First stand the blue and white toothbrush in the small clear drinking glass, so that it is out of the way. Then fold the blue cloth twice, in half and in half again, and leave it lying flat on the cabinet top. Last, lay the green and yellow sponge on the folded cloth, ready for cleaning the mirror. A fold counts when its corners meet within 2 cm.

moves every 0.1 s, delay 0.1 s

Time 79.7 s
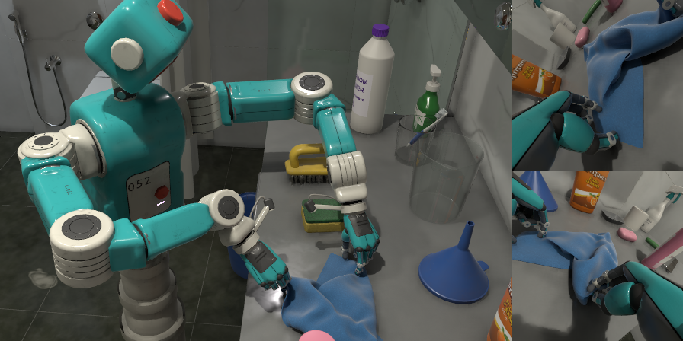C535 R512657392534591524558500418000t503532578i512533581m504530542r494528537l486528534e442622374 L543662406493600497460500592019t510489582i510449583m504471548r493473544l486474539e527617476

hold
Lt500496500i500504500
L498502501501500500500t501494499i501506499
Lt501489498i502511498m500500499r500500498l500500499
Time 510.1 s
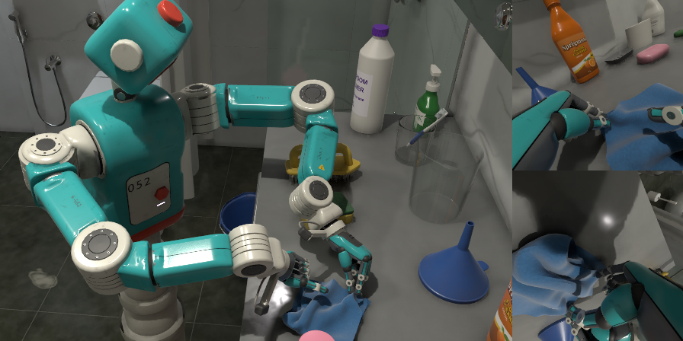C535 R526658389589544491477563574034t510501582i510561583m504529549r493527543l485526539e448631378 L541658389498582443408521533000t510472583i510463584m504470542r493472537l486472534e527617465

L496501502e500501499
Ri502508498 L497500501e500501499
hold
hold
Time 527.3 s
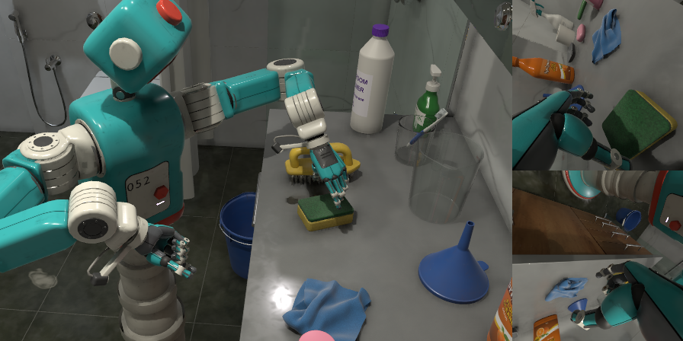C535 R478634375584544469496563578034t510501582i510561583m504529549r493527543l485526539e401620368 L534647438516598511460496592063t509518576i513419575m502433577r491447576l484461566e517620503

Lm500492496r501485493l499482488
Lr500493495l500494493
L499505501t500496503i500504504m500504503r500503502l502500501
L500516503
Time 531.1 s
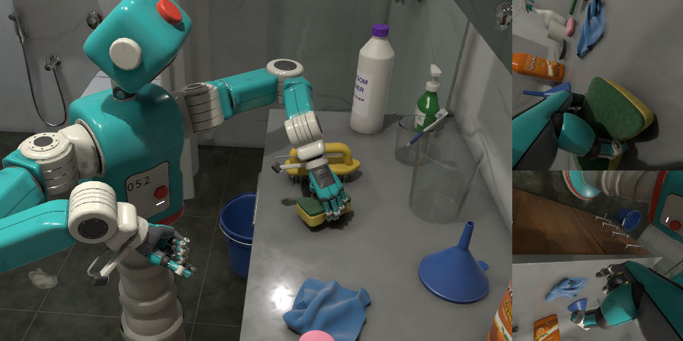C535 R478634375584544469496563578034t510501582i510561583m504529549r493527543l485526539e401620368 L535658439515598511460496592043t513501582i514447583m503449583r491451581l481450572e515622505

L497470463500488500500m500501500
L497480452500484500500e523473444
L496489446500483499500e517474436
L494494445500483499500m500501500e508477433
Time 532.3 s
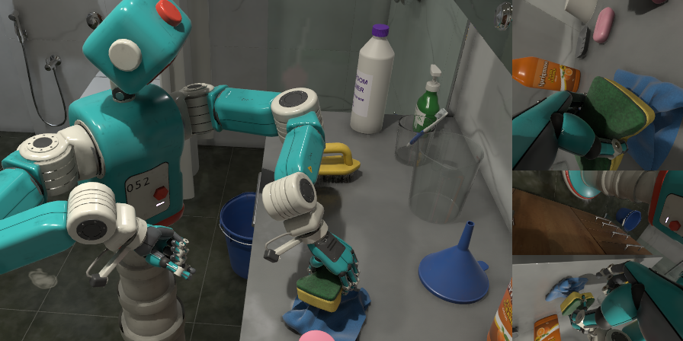C535 R477634374584544469497563578034t510501582i510561583m504529549r493527543l485526539e401620368 L530650382507598518418496557044t513501582i514447583m502448583r491451581l481451572e518609441

hold
hold
hold
hold
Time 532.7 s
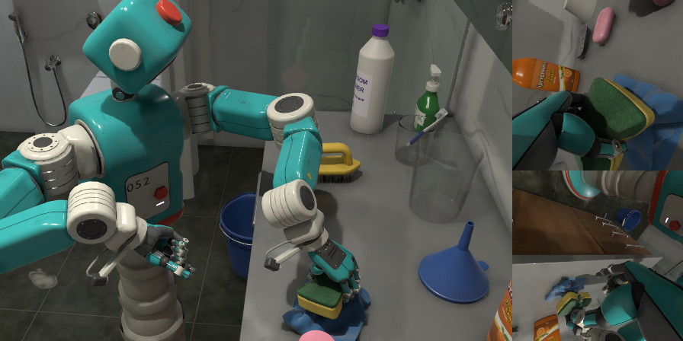C535 R477634374584544469497563578034t510501582i510561583m504529549r493527543l485526539e401620368 L531650381507598518417496556044t513501582i514447583m502448583r491451581l481451572e516610439

hold
L501499503
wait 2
L500501501
L500507500
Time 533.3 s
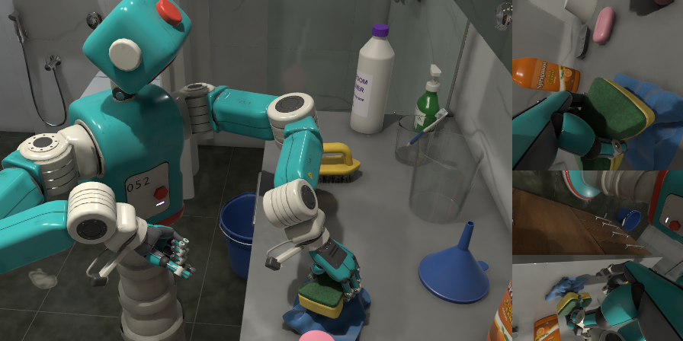C535 R477634374584544469496563578034t510501582i510561583m504529549r493527543l485526539e401620368 L531650381507598518417496556044t513501582i514447583m502448583r491451581l481451572e517610439

L499512498
L499513499
L499512501
L499511502
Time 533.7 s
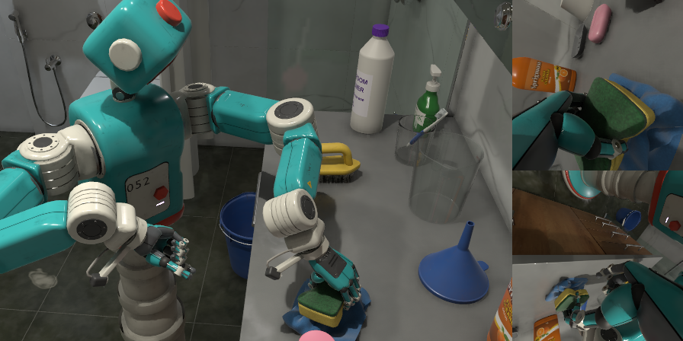C535 R477634374584544469497563578034t510501582i510561583m504529549r493527543l485526539e401620368 L531654380507598518417495556044t513501582i514447583m502448583r491451581l481451572e516612438

L500510502i500501500m500501500l501502500
Lt497501500i500495500m500494500r500495500l500494500
Lt497510497i500484497m500484498r500480498l500482496
Lt497514495i500478494m500476494r501477496l498476491
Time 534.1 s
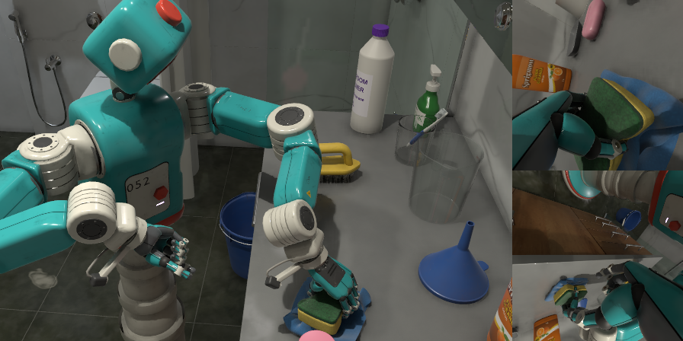C535 R477634374584544469497563578034t510501582i510561583m504529549r493527543l485526539e401620368 L531659380507598518417495556047t513502582i514445583m502446583r491449581l481449572e516615438

Lt497512495i500481494m500480495r501477493l501483491
Lt499509495m500488496r500487495
Li500497498l501496496
Lt501500500
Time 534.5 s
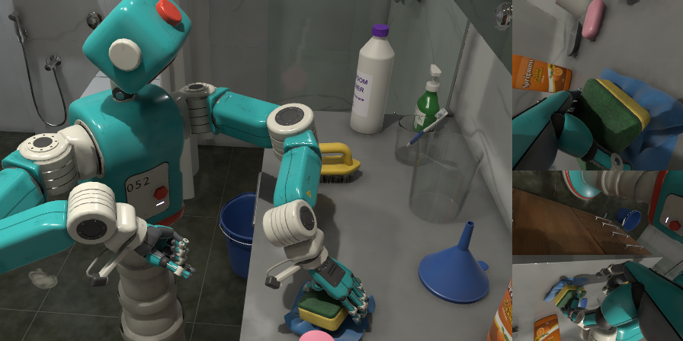C535 R477634374584544469497563578034t510501582i510561583m504529549r493527543l485526539e401620368 L531658380507598518417496556063t509517576i514422577m502422578r492422576l482426564e516615438

hold
hold
L500488502
L501476502t500499500
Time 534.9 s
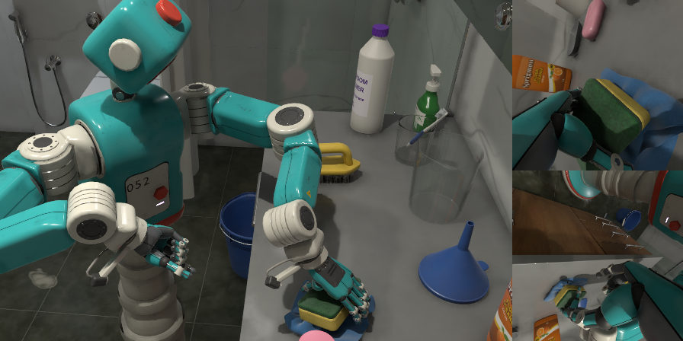C535 R477634374584544469497563578034t510501582i510561583m504529549r493527543l485526539e401620368 L531658380507598518417496556063t510517576i514422576m502421577r492421575l481424561e516614438

L502468505499500500500e499483504
L504466509498500501500
L508474514493502505500
L512484517489504508500
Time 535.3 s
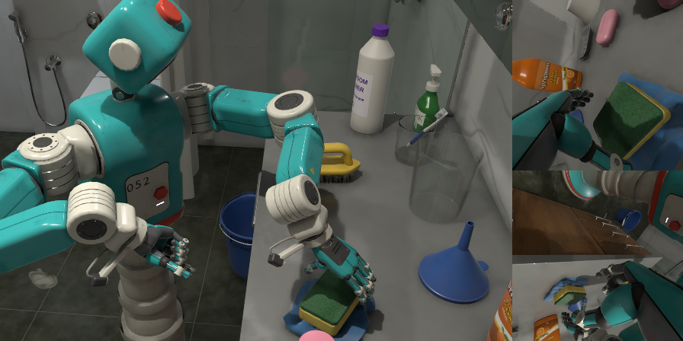C535 R477634374584544469497563578034t510501582i510561583m504529549r493527543l485526539e401620368 L532647381507598517417496556063t510517576i514422576m502421577r492421575l481424561e517608440

L515491521487504510500
L517495523486504510500
L516496523485504510500
L515496523486505510500
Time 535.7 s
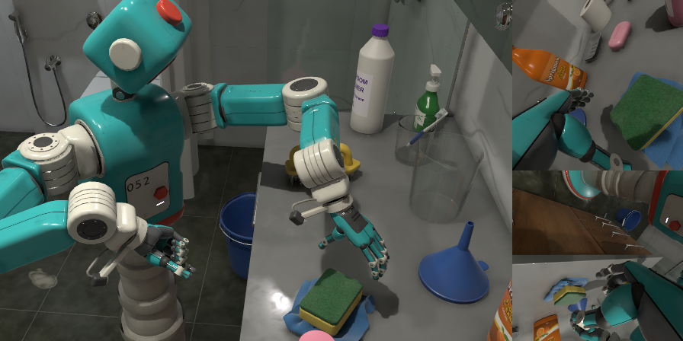C535 R478634374584544469496563578034t510501582i510561583m504529549r493527543l485526539e401620368 L538642388494600499421496561063t510516576i514422576m502421577r492421575l481424561e524609455

L515497523486505510500
L516497522486504510500
L514497519488503509500
L510497515490503507500
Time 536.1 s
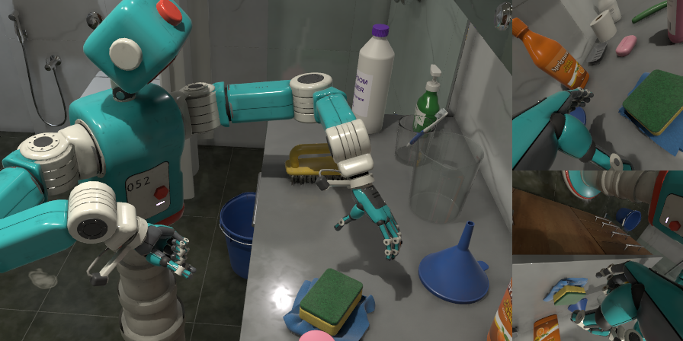C535 R478634374584544469496563578034t510501582i510561583m504529549r493527543l485526539e401620368 L544640397479595479426498567063t510516576i514422576m502421577r492421575l481424561e527614470

L506497510493502504500
L503498506496501503500
hold
hold
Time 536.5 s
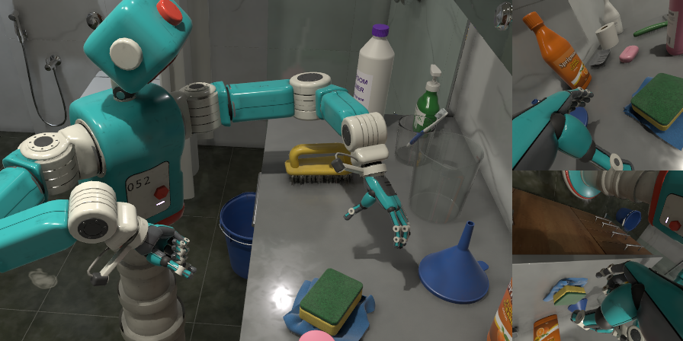C535 R478634375584544469496563578034t510501582i510561583m504529549r493527543l485526539e401620368 L548639401471591469428500569063t510516576i514422576m502421577r492421575l481424561e527616475

hold
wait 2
L498499500
L497499500
hold
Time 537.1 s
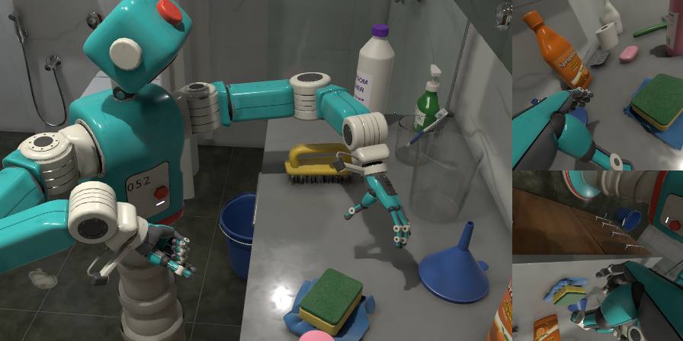C535 R478634375584544469496563578034t510501582i510561583m504529549r493527543l485526539e401620368 L548639401470590469428500570063t510516576i514422576m502421577r492421575l481424561e527616475

hold
hold
hold
hold
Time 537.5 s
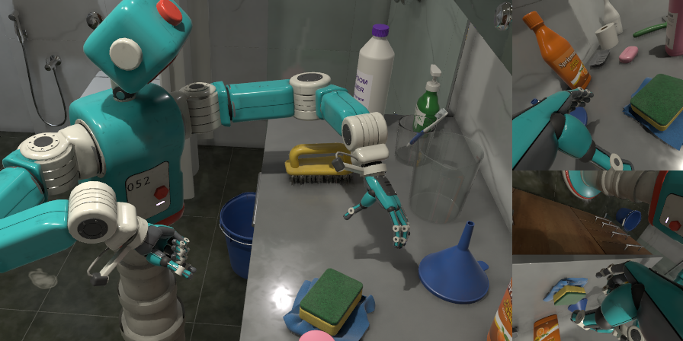C535 R478634375584544469496563578034t510501582i510561583m504529549r493527543l485526539e401620368 L548639401471590469428500570063t510516576i514422576m502421577r492421575l481424561e527616475

hold
hold
hold
hold
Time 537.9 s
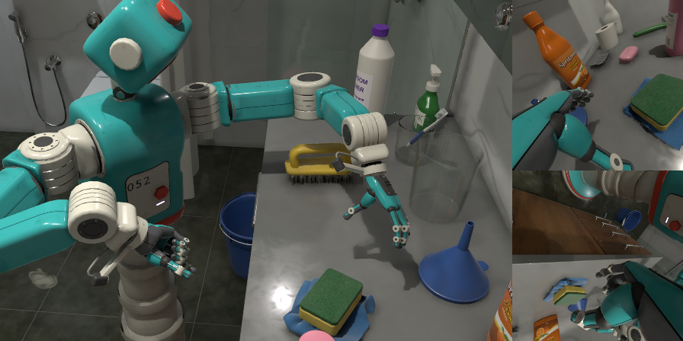C535 R478634374584544469496563578034t510501582i510561583m504529549r493527543l485526539e401620368 L547639401470590469428500570063t510516576i514422576m502421577r492421575l481424561e527616475

hold
hold
hold
hold
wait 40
done
